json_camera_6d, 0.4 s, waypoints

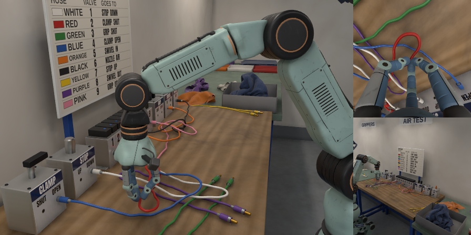R -94 183 765, 1 95 31, -100 2 -5, 0, tips 0 -14 147, 5 2 148, -4 0 148. Base. Camera 461, -1 -95 -30
{"arm": {"position": [-0.094, 0.183, 0.765], "rotation": [0.053, 0.305, -0.951, -0.999, 0.022, -0.049], "gripper": 0.000, "thumb": [0.000, -0.014, 0.147], "index": [0.005, 0.002, 0.148], "middle": [-0.004, 0.000, 0.148]}, "base": [0.000, 0.000, 0.000]}

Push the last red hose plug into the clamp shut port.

{"arm": {"position": [-0.100, 0.183, 0.733], "rotation": [0.326, 0.286, -0.901, -0.945, 0.107, -0.308], "gripper": 0.050, "thumb": [0.000, 0.017, 0.125], "index": [-0.035, -0.020, 0.107], "middle": [0.035, -0.020, 0.107]}, "base": [0.000, 0.000, 0.000]}
